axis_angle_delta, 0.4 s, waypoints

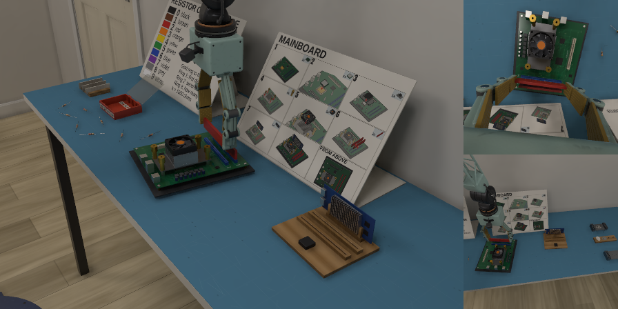R 675 -279 87, 0 1 -100, 21 98 1, 131. Camera 75 -1125 632, 52 68 -51, 79 -61 0

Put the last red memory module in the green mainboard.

position: 0.0 0.1 -1.8; rotation: -0.52 -0.86 0.03 0.3; gripper: 12.2
